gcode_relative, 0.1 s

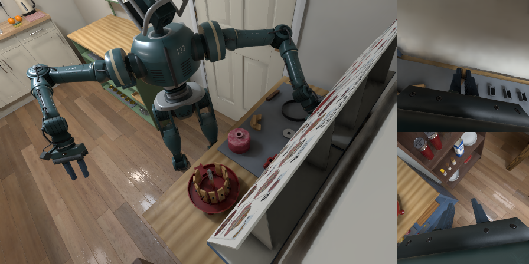R 407 -469 1059, 49 -6 -87, -13 -99 0, 40. L 497 587 928, 68 40 -61, 50 -86 0, 9. Base. Camera 924 -15 1701, -64 5 -76, 26 95 -16

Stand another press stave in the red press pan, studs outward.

T2 G91 G1 X0.4 Y0.2 Z3.2 A0.0 B0.0 C0.0 S0.1
